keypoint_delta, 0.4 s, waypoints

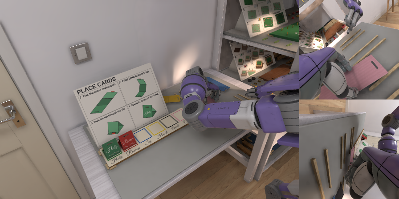R 480 660 904, -52 50 69, -78 4 -62, 0, tips 22 44 81, 17 48 125, 6 44 74, -10 40 66. L 279 680 892, 1 100 1, -92 1 -40, 48, tips 15 -16 124, 21 -76 125, 4 -83 125, -12 -74 121. Base. Camera 1531, -5 58 81, 100 9 0

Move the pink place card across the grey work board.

R500500500t500500500i500499499m500500501r500500500 L508500487506498517487500481t500495499i500500500m500505499r500500500 B500500500
